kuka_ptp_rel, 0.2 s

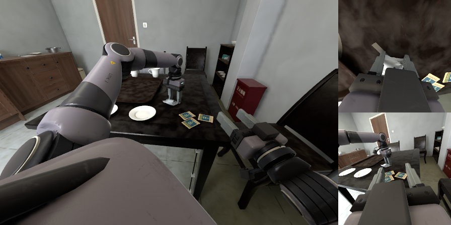R joints 54 7 -64 104 -163 26 -144, 438 179 878, 42 90 9, 91 -42 0, 60. L joints -56 130 34 55 124 -78 2, 518 530 774, 5 2 -100, 18 -98 -1, 51. Torso joints 136. Camera 113 70 1080, 52 66 -55, 79 -62 0

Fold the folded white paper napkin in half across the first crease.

R: PTP_REL {A1 -0.06, A2 0.06, A3 0.06, A4 0.21, A5 -0.07, A6 0.08, A7 0.01}
L: PTP_REL {A1 1.19, A2 0.41, A3 0.14, A4 -0.84, A5 0.04, A6 -1.70, A7 -0.32}
L: GRIP(52.0)
